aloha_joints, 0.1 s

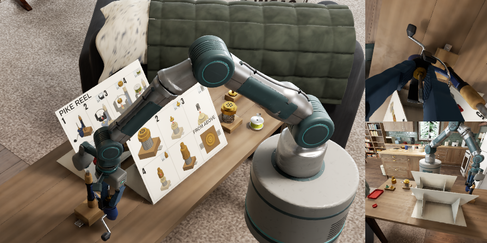R joints -57 46 91 -7 38 142, 389 512 145, 11 2 -99, 98 18 11, 22. Torso joints 263. Base. Camera -522 1134 1410, 52 -55 -66, -70 -71 3
[-0.989, 0.802, 1.596, -0.124, 0.668, 2.473, 0.24, 0.263, 0.000, 0.000, 0.000]

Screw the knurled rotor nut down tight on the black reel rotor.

[-0.992, 0.805, 1.592, -0.146, 0.682, 2.649, 0.10, 0.263, 0.000, 0.000, 0.000]
